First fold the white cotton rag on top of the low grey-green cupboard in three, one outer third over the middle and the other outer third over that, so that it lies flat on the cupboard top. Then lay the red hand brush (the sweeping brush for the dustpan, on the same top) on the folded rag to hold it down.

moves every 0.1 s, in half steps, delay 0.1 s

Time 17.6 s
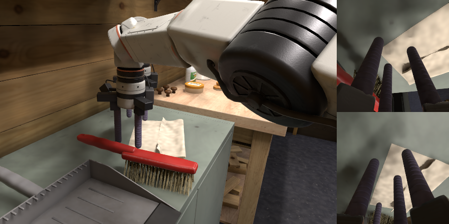C521 R480578440500600500538500593045e569503398 L480577396500600500538499593045e531506311

R504522495 L502520496
R505514497 L501516495
R505510497 L502508496
L502506496
hold
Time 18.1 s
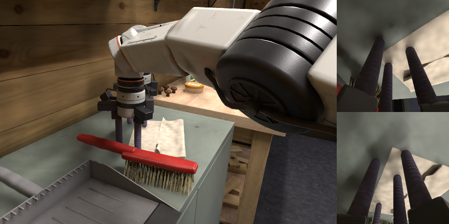C521 R480582439499600500538500593045e569503398 L480582396500600500537499593045e531507312

hold
R503506498500500500490 L502506496500500500490
R503506498500500500490 L502506496500500500490
R505506497502500499490 L502506496500500500490
L503506498500500500490
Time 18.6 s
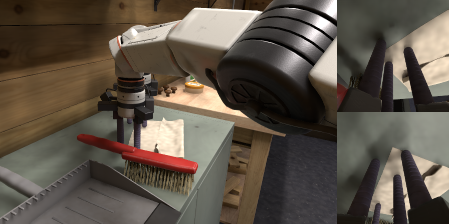C521 R480582439499600500538500593044e569504398 L480582396500600500537500593035e531507312

R502506496500500500490 L502506496500500500490
R502506496500500500490 L501506497500500500490
R503506498500500500490 L501506497500500500490
L502506496500500500492
L502506496500500500492
